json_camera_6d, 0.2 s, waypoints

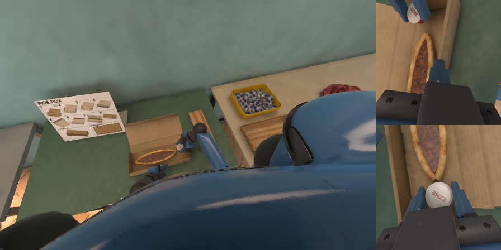R -50 142 805, -51 53 68, -27 -85 46, 48. L -134 242 733, 32 -17 93, 23 97 10, 0. Base. Camera 841, 0 -48 -88
{"right": {"position": [-0.050, 0.142, 0.805], "rotation": [-0.818, -0.049, -0.572, -0.269, -0.848, 0.457], "gripper": 0.048}, "left": {"position": [-0.134, 0.242, 0.733], "rotation": [0.920, -0.182, -0.348, 0.228, 0.969, 0.096], "gripper": 0.000}, "base": [0.000, 0.000, 0.000]}

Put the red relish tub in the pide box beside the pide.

{"right": {"position": [-0.054, 0.150, 0.822], "rotation": [-0.828, -0.037, -0.560, -0.269, -0.850, 0.454], "gripper": 0.046}, "left": {"position": [-0.134, 0.242, 0.733], "rotation": [0.920, -0.182, -0.348, 0.228, 0.969, 0.096], "gripper": 0.000}, "base": [0.000, 0.000, 0.000]}
